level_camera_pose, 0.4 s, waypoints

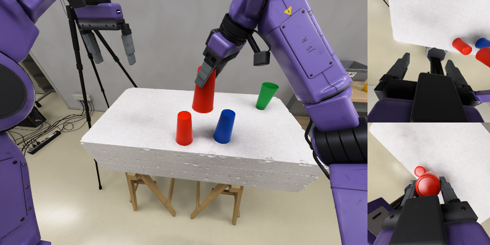R 69 166 386, -32 91 28, 67 0 75, 57. L -204 121 419, 0 100 0, 99 0 -12, 94. Camera 1478, 0 67 75, 100 0 0
R517541346468591528567500575057 L449530355500600500599500488094

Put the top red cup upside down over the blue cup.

R542545348469591528567500574055
